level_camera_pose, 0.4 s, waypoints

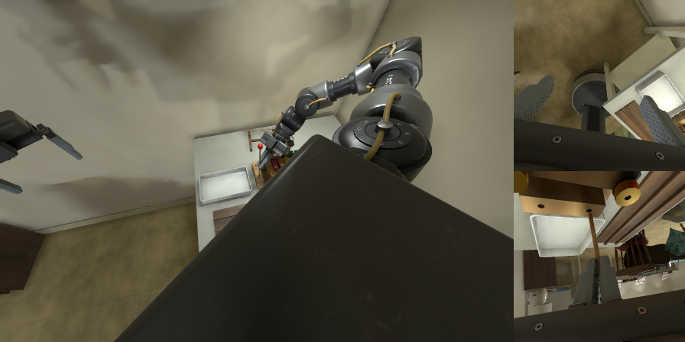R 16 560 389, -56 64 -53, 69 0 -72, 5. L -473 322 209, 0 100 0, 66 0 75, 110. Base. Head -49 57. Camera 695, 0 84 54, 100 0 0
R504640347444564447569500428005 L382581302500600500566500575110 B500500500 E500500

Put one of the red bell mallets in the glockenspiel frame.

R504642347444564447569500428004 E501500
